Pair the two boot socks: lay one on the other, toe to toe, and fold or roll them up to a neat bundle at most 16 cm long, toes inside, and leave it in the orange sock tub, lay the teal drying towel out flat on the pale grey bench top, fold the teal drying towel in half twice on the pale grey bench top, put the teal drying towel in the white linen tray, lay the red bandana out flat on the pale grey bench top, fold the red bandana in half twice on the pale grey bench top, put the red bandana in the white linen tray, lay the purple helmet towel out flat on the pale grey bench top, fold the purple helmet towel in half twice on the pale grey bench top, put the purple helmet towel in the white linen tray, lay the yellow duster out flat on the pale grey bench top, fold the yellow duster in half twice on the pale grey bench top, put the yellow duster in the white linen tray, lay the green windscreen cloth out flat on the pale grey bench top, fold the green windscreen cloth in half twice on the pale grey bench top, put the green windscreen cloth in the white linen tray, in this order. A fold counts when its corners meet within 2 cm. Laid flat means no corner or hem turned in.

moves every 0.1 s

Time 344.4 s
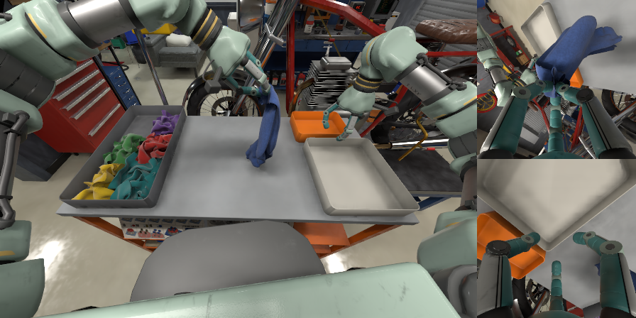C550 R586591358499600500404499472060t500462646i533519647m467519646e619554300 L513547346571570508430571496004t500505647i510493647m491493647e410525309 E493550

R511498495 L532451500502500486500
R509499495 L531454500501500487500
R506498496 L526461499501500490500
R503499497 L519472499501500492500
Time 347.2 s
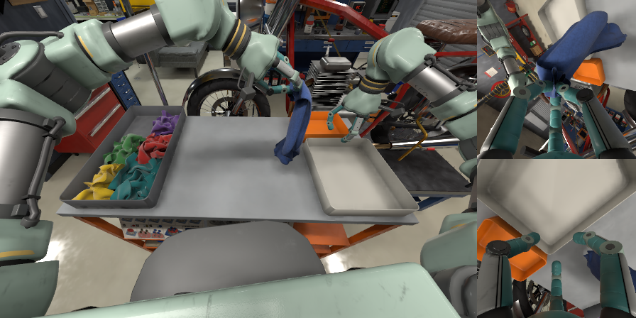C550 R589592357499600499404499472060t500462646i533519647m467519646e621553298 L530546346581557509443582497004t500505647i510493647m491493647e418530313 E493550

L480540497501501502500
L476538496501501504500
L472535495501502505500
L470532495501502506500
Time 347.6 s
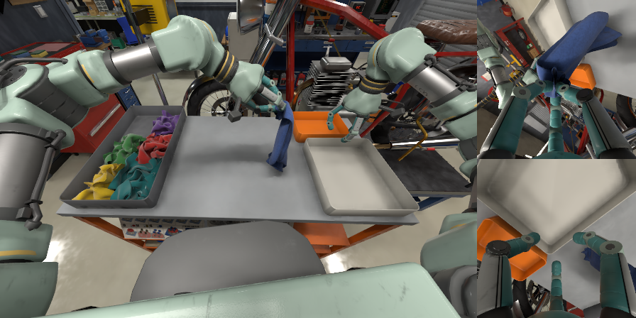C550 R589591357500600500404499472060t500462646i533519647m467519646e621553298 L522561345579560509440580499004t500505647i510493647m491493647e412537313 E493550

L467530495501501506500
L465527495501501506500
L464526495501501506500
L463525495501502506500e475510489
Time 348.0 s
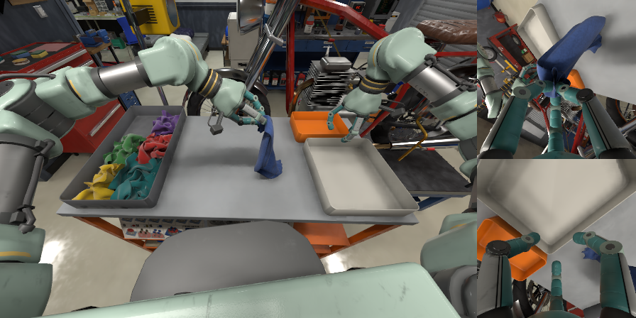C550 R589591357500600500404499472060t500462646i533519647m467519646e621553298 L511570344575565509434575501004t500505647i510493647m491493647e404542310 E493550

L463525495501502506500
L463526495501502506500
L465526495501502506500
L465527495501502507500
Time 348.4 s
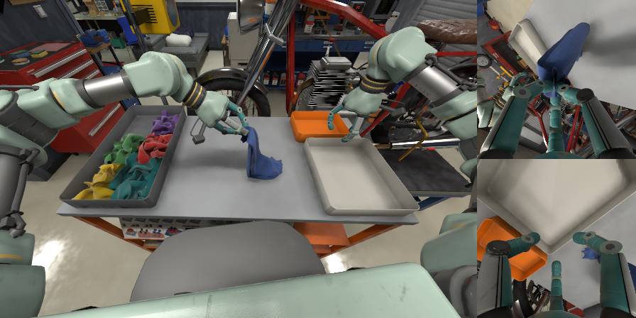C550 R589591357500600500404499472060t500462646i533519647m467519646e621553298 L500579343571570508430571503004t500505647i510493646m491493647e396545307 E493550

L466528495500502509500
L466529496500502510500
L468529496500503511500
L468529497501503511500
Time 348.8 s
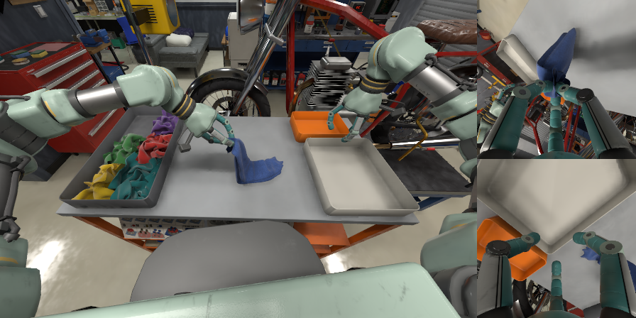C550 R589591357500600500404499472060t500462646i533519647m467519646e621553298 L489589342563577506422563505004t500505647i510493646m491493647e391547303 E493550

L468529497501503512500
L467529497501503512500
L467529497501503512500
L467529497501503511500
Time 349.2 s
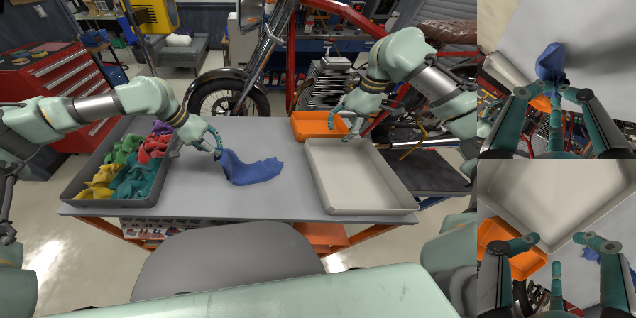C550 R589591357500600500404499472060t500462646i533519647m467519646e621553298 L478599342553585505415552509004t500505648i510493646m491493647e387549301 E493550

L467529497501502511500
L467529496500503511500
L467529496500503513500
L467529497500504514500
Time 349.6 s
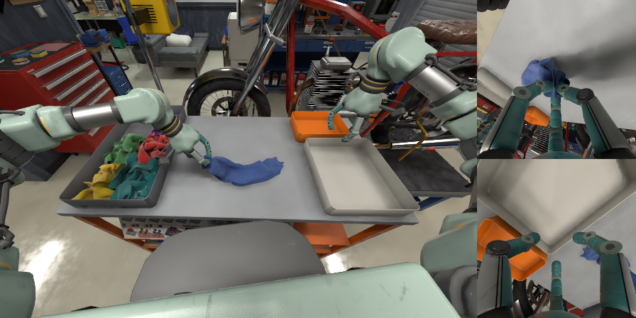C550 R589591357500600500404499472060t500462646i533519647m467519646e621553298 L468609341541591504409541512003t500505648i510493646m491493647e384551299 E493550

L467528497500505515500
L468528497500505516500
L468528497500505516500
L468528497500506517500
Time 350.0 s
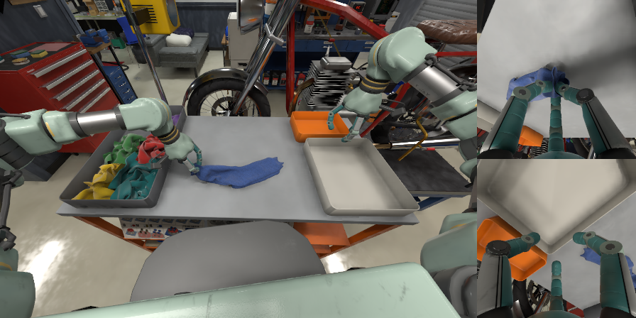C550 R589591357500600500404499472060t500462646i533519647m467519646e621553298 L457619340525597502405524517003t500505648i510493646m491493647e384552298 E493550

L468529497500506518500
L469529497499506519500e510500508
L475525498499505517500
L481518498499503514500
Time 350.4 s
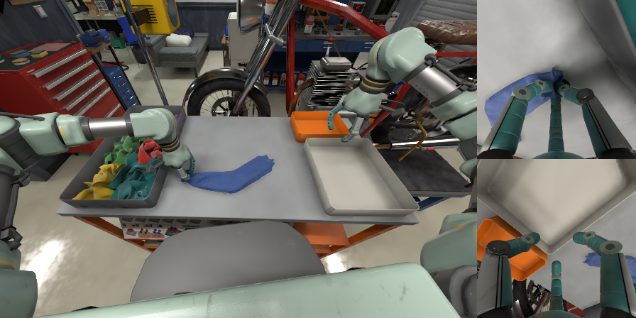C550 R589591357500600500404499472060t500462646i533519647m467519646e621553298 L447629340506600500403506523003t500505648i510493646m491493647e386552300 E493550

L489511499500502509500
hold
hold
hold
hold
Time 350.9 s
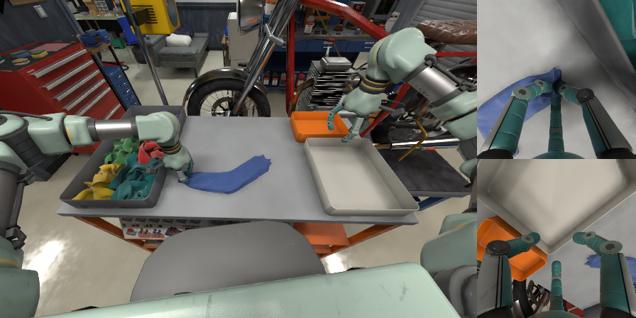C550 R589591357500600500404499472060t500462646i533519647m467519646e621553298 L445631340500600500403500524003t500505648i510493646m491493647e388552302 E493550

R490500499500499500500t500504500i496497500m504498500
R479501499500498500500
R463504500500496500500t500501500i499499500m501500500
R453506501500495500500t500508498i489494497m510494497
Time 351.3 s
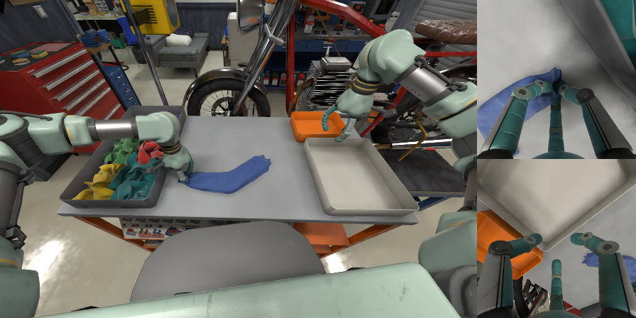C550 R582593358499600499405499470054t500465646i530517647m470518646e619554300 L445631340500600500403500524003t500505648i510493646m491493647e388552302 E493550

R447509500500494500500t500502500i499500500m501499500
R446512499500493500500t500508498i489494496m510494497
R446515499500493500500t500498501i504502501m497502501
R446518500500493500500m497502501e469516526
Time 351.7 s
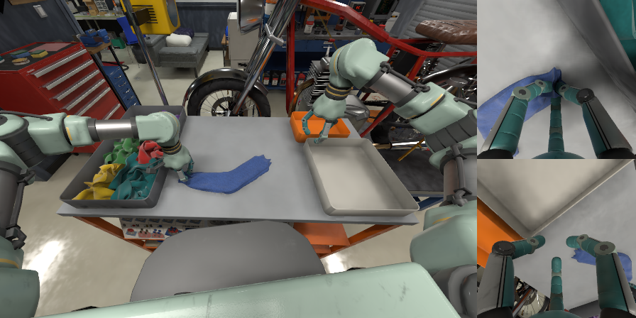C550 R565597358500600499407500463042t500470645i524514645m476514645e613555307 L445631340500600500403500524003t500505648i510493646m491493647e388552302 E493550

R447520501500493500500
R447522501500493500500
R448523500501494500500
R448524499501494500500
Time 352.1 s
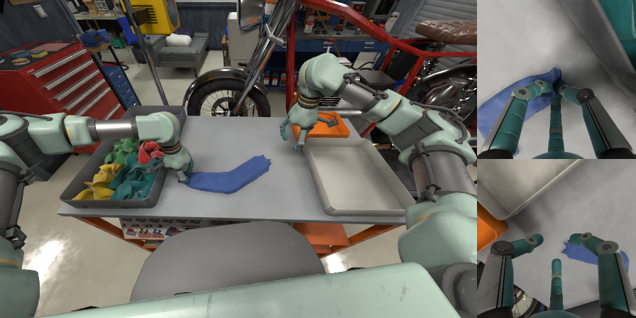C550 R550604359500600499410500456049t500468646i529516646m472516646e602561315 L445631340500600500403500524003t500505648i510493646m491493647e388552301 E493550

R450525499501493501500
R452527499500493501500
R457532500500493501500e464531514
R461537500500494500500e465535510
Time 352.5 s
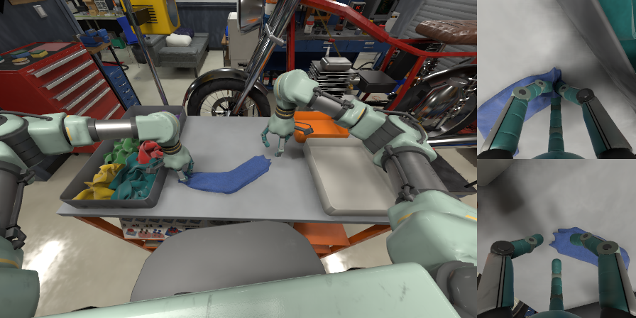C550 R535613359500600499414499450050t500468646i529516646m472516646e592567320 L445631340500600500403500524003t500505648i510493646m491493647e388552302 E493550

R469544499500495500500
R477546499501496500500
R487542499
R494533499 L500499498
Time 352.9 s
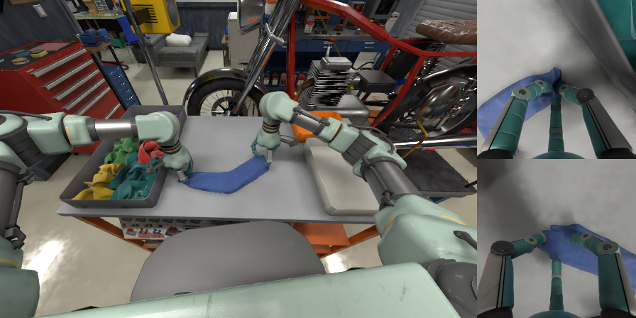C550 R526629359500600499416500445050t500468646i529516646m472517646e584579321 L445631340500600500403500524003t500505648i510493646m491493647e388552301 E493550

R498519499
hold
hold
hold
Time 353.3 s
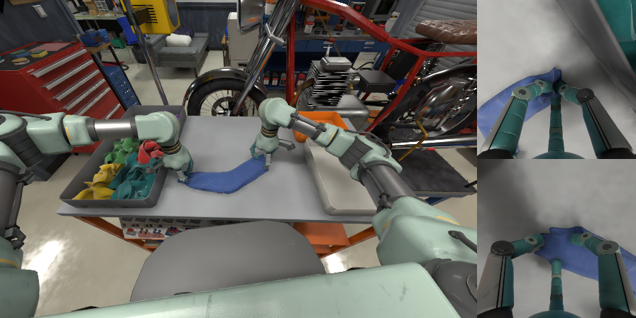C550 R525632360500600500416500445049t500468646i529516646m472516646e583583320 L445631340500600500403500524003t500505648i510493646m491493647e388552302 E493550

hold
Rt500504501i496499501m503498501
hold
Rt500505500
R501501499t500506499i496498500m504498500
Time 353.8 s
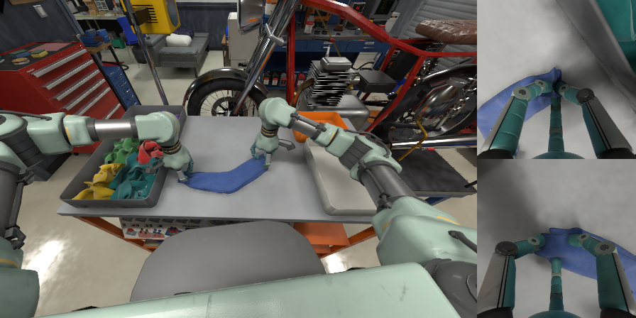C550 R525632360499600500416499445043t500471647i526515646m474515647e583583320 L445631340500600500403500524003t500505648i510493646m491493647e388552302 E493550

Rt500506500i496498500m505498500
Rt500505500i496498500m504498500
Rt500505500i496498500m504498500
Rt500505500i497498500m504498500
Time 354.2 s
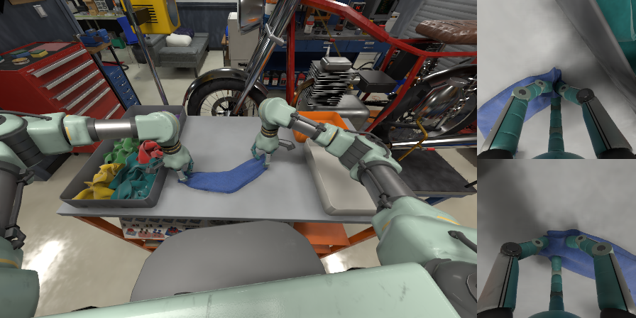C550 R525632360499600500416499445032t500478647i521513646m479512646e583583320 L445631340500600500403500524003t500505648i510493646m491493647e388552302 E493550

Rt500505500i497498500m504498500
Rt500505500i497498501m504498501
Rt500505500i497498501m503498501
Rt500505500i497498501m504497501
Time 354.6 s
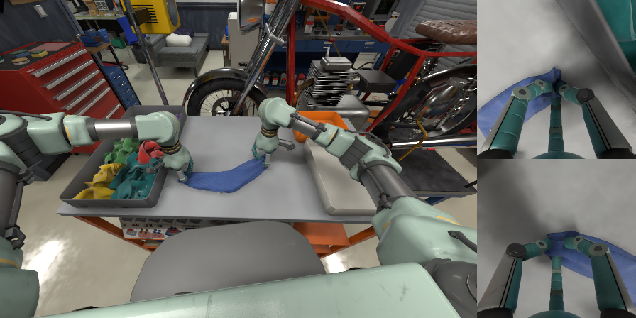C550 R525632360499600500416499445022t500484647i518511647m483510647e583583320 L445631340500600500403500524003t500505648i510493646m491493647e388552302 E493550

Rt500505500i496497500m505497500
Rt500506500i495497500m505497500
Rt500506500i495497500m505497500
Rt500507499i495497499m505497499
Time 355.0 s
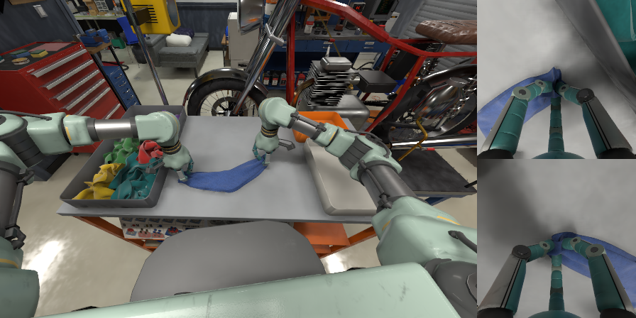C550 R525631360499600500416499445013t500489648i515509647m487508647e583583320 L445631340500600500403500524003t500505648i510493646m491493647e388552302 E493550

Rt500507499i495496499m506496499
Rt500508499i499499499m502498499
Rt500506497i494496497m506496497
R501502499t500518489i479487487m521487486
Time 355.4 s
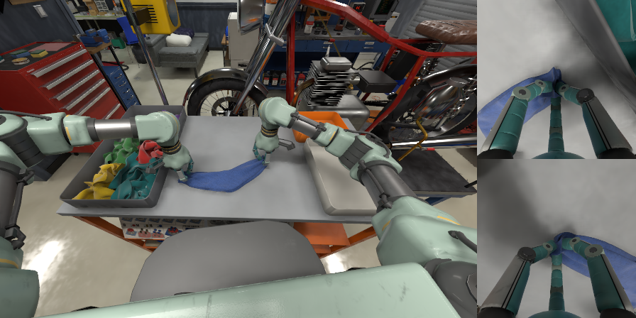C550 R525631360499600500416500445009t500493648i514509647m488508648e583583320 L445631340500600500403500524003t500505648i510493646m491493647e388552302 E493550

R501501499t500528480i466480474m533480473
Rt500532476i463478467m537477465
R501500499m536477466
Ri465479468
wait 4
R501499499
R500495498
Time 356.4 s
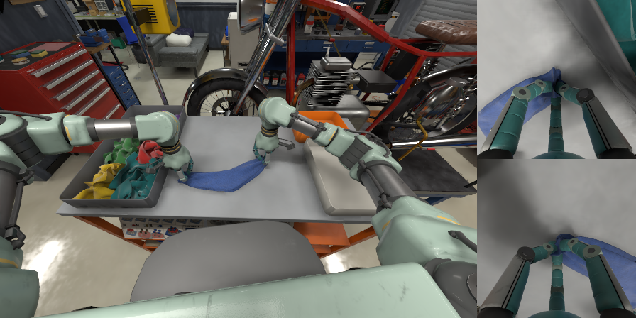C550 R525631360499600500416500445004t500494647i511507646m491507646e583582320 L445631340500600500403500524003t500505648i510493646m491493647e388552302 E493550

R499489497
R496481495500501500500
R492475493500502500500
R488473490500503500500
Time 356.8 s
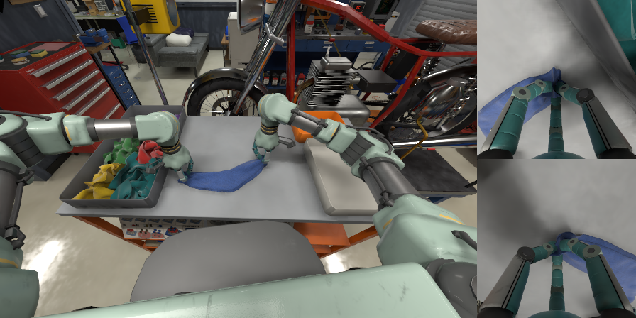C550 R524627359500600500416500446004t500494647i511506646m491507646e583579321 L445631339500600500403500524003t500505648i510493646m491493647e388552301 E493550

R485475487499503500500
R483478485499504500500
R481481484500505500500e488487508
R479484483500506500500e486490507
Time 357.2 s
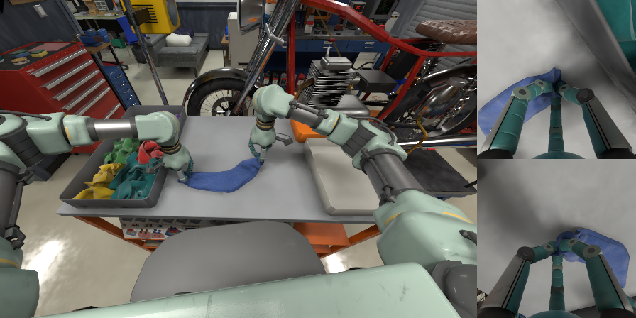C550 R519620355500600500414500450004t500494647i511506646m491507646e581572324 L445631339500600500403500524003t500505648i510493646m491493647e388552301 E493550

R477488482500505500500
R476490482500506500500
R475494481500506500500
R475497482500506500500
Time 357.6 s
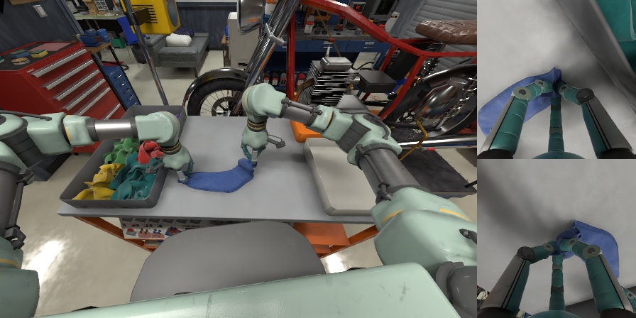C550 R511617349500600500411500455004t500494647i511506646m491507646e576570326 L445631339500600500403500524003t500505648i510493646m491493647e388552301 E493550

R474500482500506500500
R475502483500507500500
R475503483499507500500
R474503483500507501500
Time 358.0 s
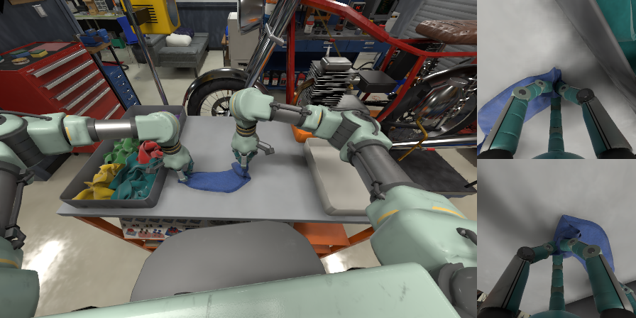C550 R503618344500600500407500462004t500494647i511506646m491508646e570568328 L445631339500600500403500524003t500505648i510493646m491493647e388552301 E493550

R473504484500507501500
R472505484500507501500e474506503
R472506486500506500500e473507503
R472508487500506500500e472508502
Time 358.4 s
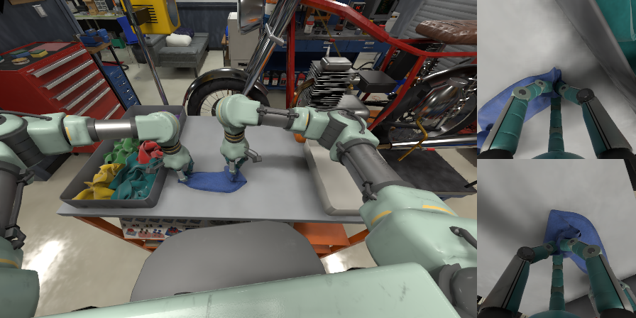C550 R494620339499600499405499469004t500494647i511506646m491508646e563569329 L445631340500600500403500524003t500505648i510493646m491493647e388552301 E493550

R474509488500506500500e474508501
R478508491500505500500
R484506493
R491504496500502500500
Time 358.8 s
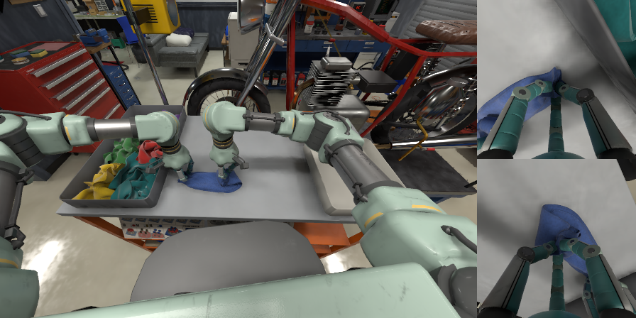C550 R486622336500600499403500475004t500494647i511506646m492508646e555570330 L445631339500600500403500524003t500505648i510493646m491493647e388552301 E493550

hold
hold
hold
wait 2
R502499499
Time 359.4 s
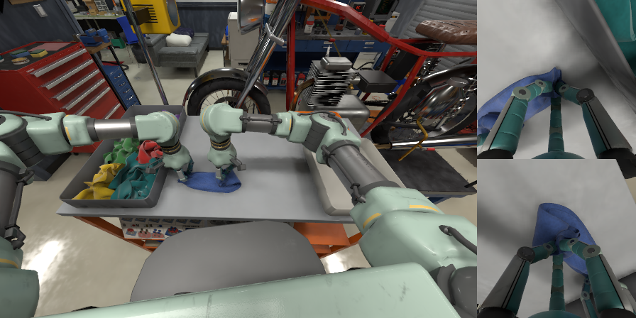C550 R485623336500600499403500476004t500494647i511506646m492508646e554571330 L445631339500600500403500524003t500505648i510493646m491493647e388552301 E493550

hold
hold
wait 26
R496501498
R491504497
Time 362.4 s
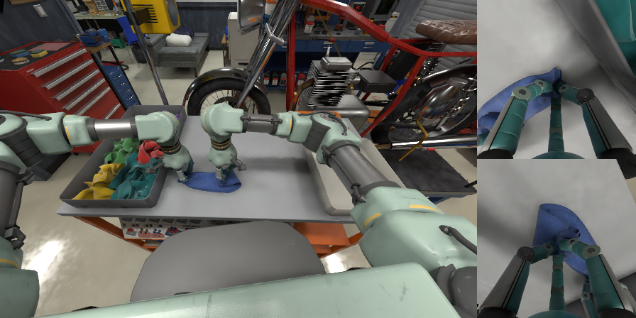C550 R485623336500600499403500476004t500494647i511506646m492508646e554571330 L445631339500600500403500524003t500505648i510493646m491493647e388552301 E493550

R488509497
R489511497
R494509498
hold
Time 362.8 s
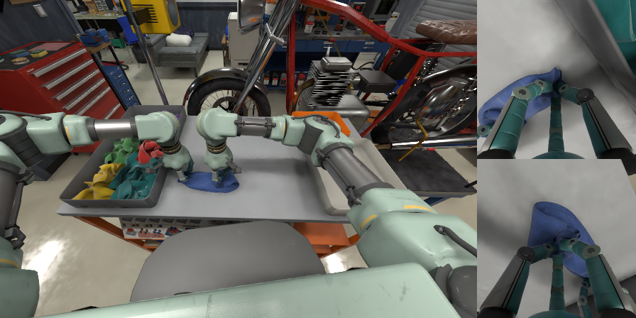C550 R482626335500600499403500476004t500494647i511506646m492508646e551573329 L445631340500600500403500524003t500505648i510493646m491493647e388552301 E493550

R500501499
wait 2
Rt500530477i466481470m534478468
Rt500516487i478488483m521485482
Rt500489497i502502497m496499496
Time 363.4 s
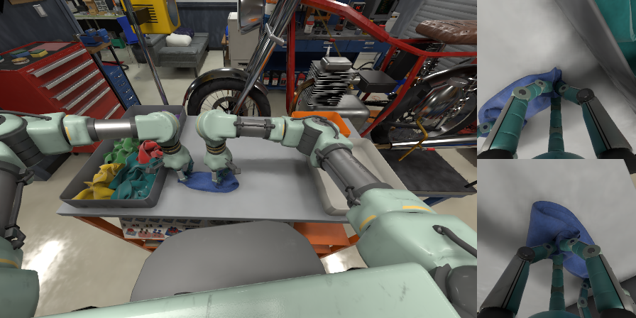C550 R481627335500600499403500476004t500493647i511506645m491508646e551574329 L445631340500600500403500524003t500505648i510493646m491493647e388552301 E493550

Rt500476499i519511501m479510500
Rt500472500i522514502m476513501
Rt500474501i522514502m477513502
Rt500489501i509506501m490506501
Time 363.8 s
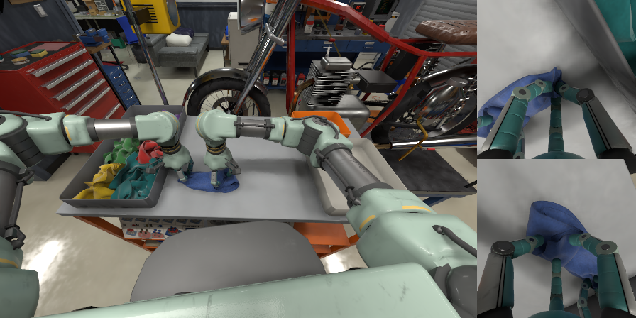C550 R481627335500600499403500476053t500465646i530517646m471517646e551574329 L445631340500600500403500524003t500505648i510493646m491493647e388552301 E493550

Rt500498501m498501501
Rt500504500i494497499m505497499
Rt500516496i479487493m521488493
Rt500527490i466480483m533481483
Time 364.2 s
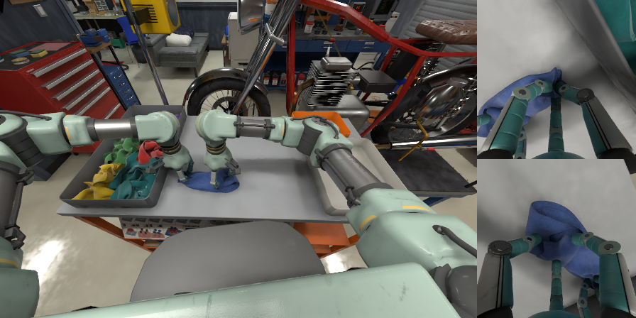C550 R481627335500600499403500476047t500467646i527516645m473516645e551574329 L445631339500600500403500524003t500505648i510493646m491493647e388552301 E493550

Rt500497501i505503502m495503502
Rm484509506
Rt500480506i524515509m476514509
Rt500493501i511506502m490506502
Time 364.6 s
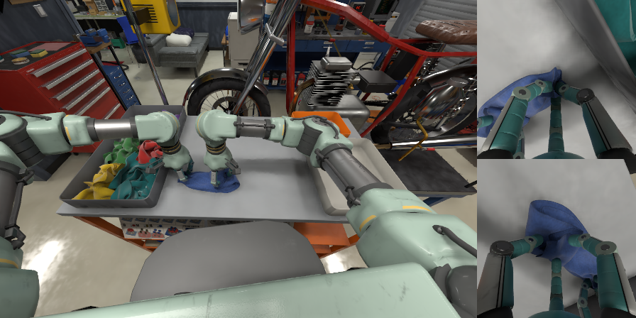C550 R481627335500600499403500476052t500465646i529517647m471516646e551574329 L445631339500600500403500524003t500505648i510493646m491493647e388552301 E493550

Ri503502500
Rt500501500m501500500
Ri499499500
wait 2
R501497499
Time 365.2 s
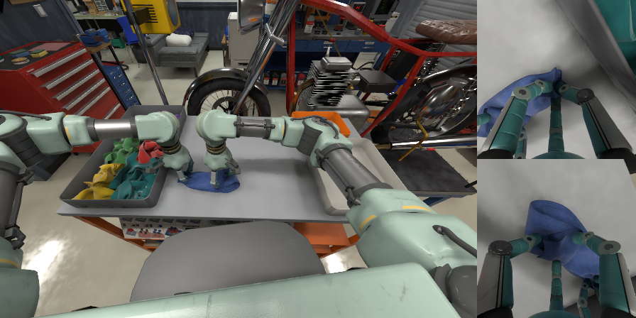C550 R481627335500600499403500476057t500464647i532518647m469518647e551574329 L445631340500600500403500524003t500505648i510493646m491493647e388552301 E493550

R501487499
R502474499
R504459501e503469506
R509450502500501500500e507462506
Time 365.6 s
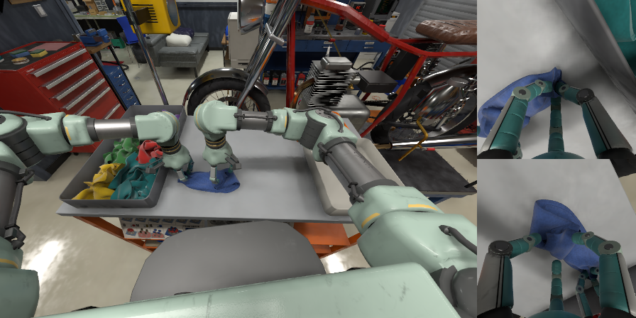C550 R482619336500600499403500476056t500464647i531518647m469518647e551568330 L445631339500600500403500524003t500505648i510493646m491493647e388552301 E493550

R523451505500502500500e520465504
R538458509
R552469512500503500500
R559477514
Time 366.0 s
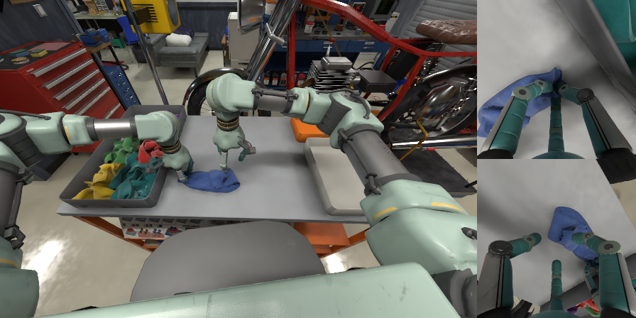C550 R494606339500600500402500478056t500464647i531518647m469518647e560557331 L445631340500600500403500524003t500505648i510493646m491493647e389552301 E493550

R561481514500503500500
R561482514e554493488
R561483513500502500500e551495486
R561484512500502500500e549496484
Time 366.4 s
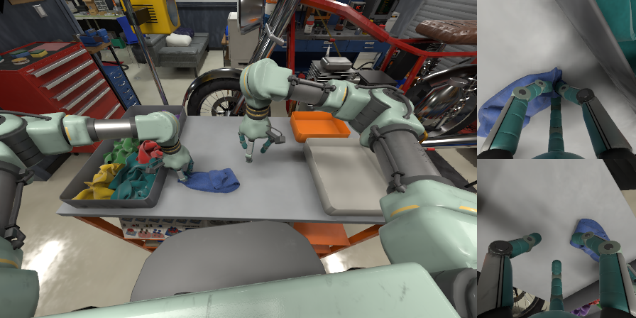C550 R513601343499600500402499480056t500464647i531518647m469518647e578554327 L445631339500600500403500524003t500505648i510493646m491493647e388552301 E493550

R562486511500503499500e549496481
R563486511e547496479
R564487512500503500500e545497478
R564488513e542498476
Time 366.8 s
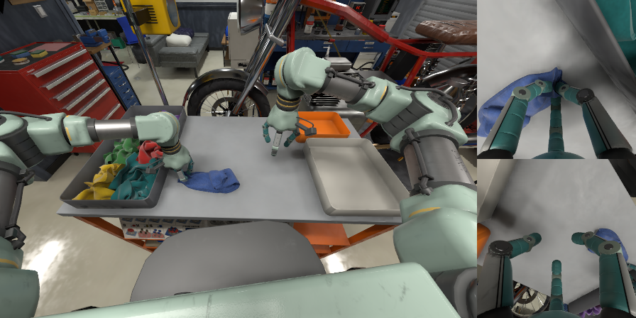C550 R533597347499600500401499483056t500464647i531518647m469518647e594553320 L445631340500600500403500524003t500505648i510493646m491493647e388552301 E493550

R563488512500503500500e539499476
R562487512
R561488511500503499500
R561489511
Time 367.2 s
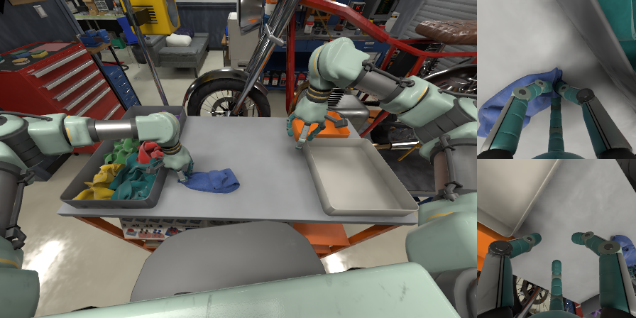C550 R554594352499600500401499486056t500464647i531518647m469518647e607552312 L445631340500600500403500524003t500505648i510493646m491493647e388552301 E493550

R562491510500503499500
R561492509
R553495507500502500500
R540497505
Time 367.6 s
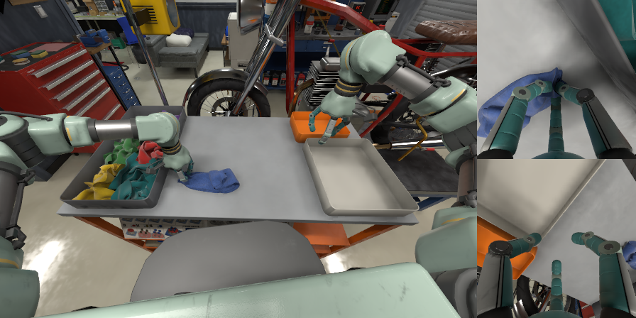C550 R571592355499600499401499488056t500464647i531518647m469518647e616551304 L445631340500600500403500524003t500505648i510493646m491493647e388552301 E493550

R524498503500501500500
hold
hold
hold
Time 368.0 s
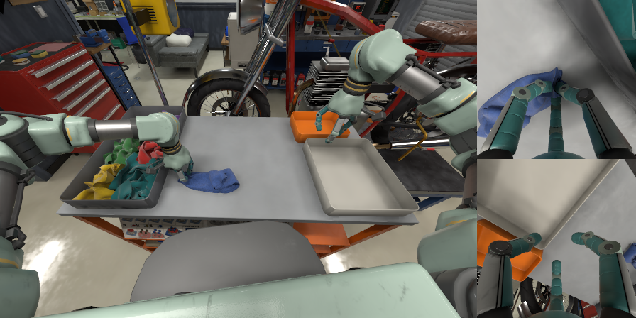C550 R577592356499600499401499489056t500464647i531518647m469518647e618552302 L445631340500600500403500524003t500505648i510493646m491493647e388552301 E493550

hold
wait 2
R498498498
hold
hold
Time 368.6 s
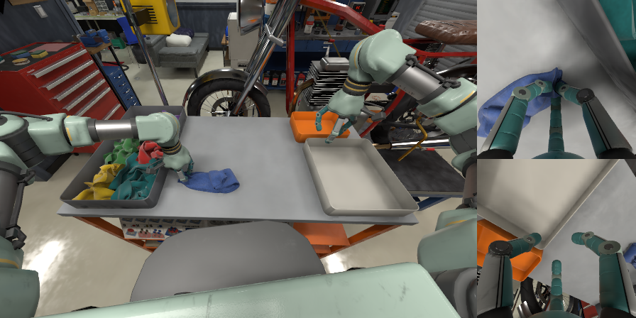C550 R577592356499600499401499489056t500464647i531518647m469518647e618552302 L445631340500600500403500524003t500505648i510493646m491493647e388552302 E493550

hold
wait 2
L500493498500499501500
L501487498500498502500
L504478498500497504500
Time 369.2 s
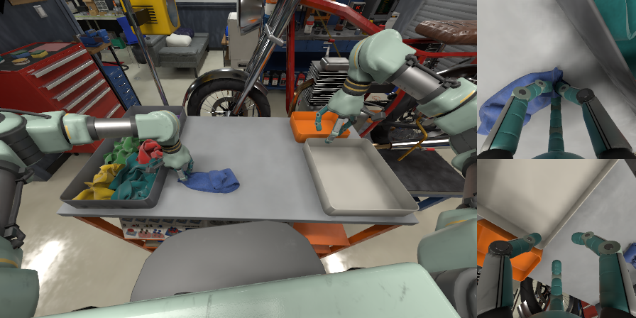C550 R577592356499600499401499489056t500464647i531518647m469518647e618552302 L445629339499600500403499523003t500505648i510493646m491493647e388551302 E493550

L507473497499496505500
L509470497499496507500
L511469496499494508500
L514471496500494509500
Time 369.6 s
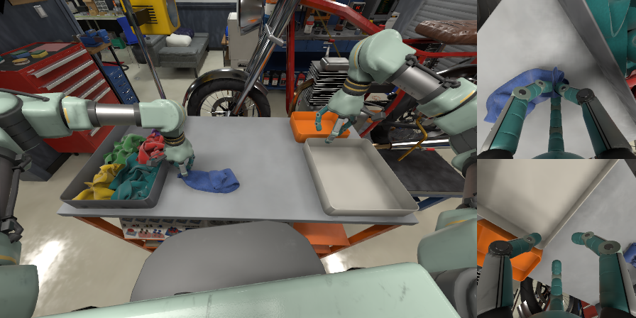C550 R577592356499600499401499489056t500464647i531518647m469518647e618552302 L447621339493600499402493519003t500505648i510493646m491493647e393543304 E493550

L517472496500493510500
L520475496500493511500
L523477496500492511500
L527481496500492512500
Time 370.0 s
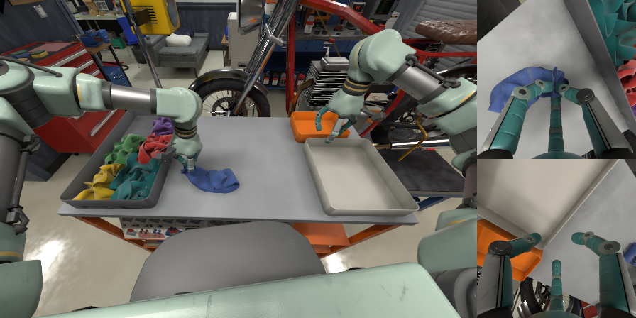C550 R577592356499600499401499489056t500464647i531518647m469518647e618552302 L454612338480598498403480510003t500505648i510493646m491493647e404532309 E493550

L530485496500492513500
L531488496501492514500
L532490496501492513500
L533492496501493513500
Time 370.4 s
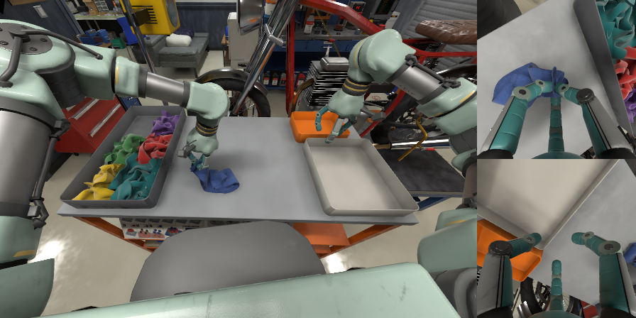C550 R577592356499600499401499489056t500464647i531518647m469518647e618552302 L464609337465594496406465501003t500505648i510493646m491493647e422524313 E493550

R498498499 L533494497501493513500
L533498498502494513500
L533502499502494512500
L532507499502495511500e556515503
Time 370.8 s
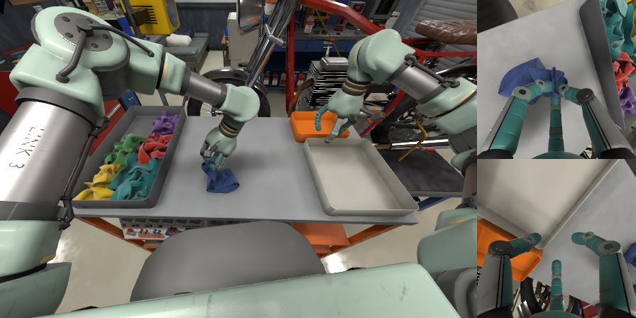C550 R576592356499600499401499489056t500464647i531518647m469518647e617551302 L474608337452588495412452494003t500505648i510493646m491493647e443522314 E493550

L530512499502496510500i474516480e550525504
L528515499502496510500e546532504
L527517499502496510500e545535502
L525519499502496510500e541538501
